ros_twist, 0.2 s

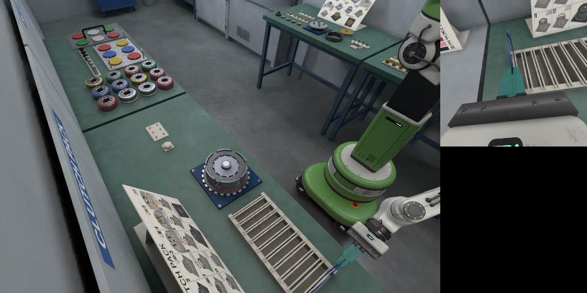R 873 260 987, 86 0 -50, 0 -100 0, 3. Base. Camera 1280 207 1721, -38 -54 -75, -82 58 1

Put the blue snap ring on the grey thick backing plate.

twist: {linear: {x: 0.002, y: 0.000, z: -0.004}, angular: {x: 0.00, y: 0.00, z: 0.00}}
gripper: {position: 0.000}
cmd_vel: {linear: {x: 0.000, y: 0.000}, angular: {z: 0.00}}
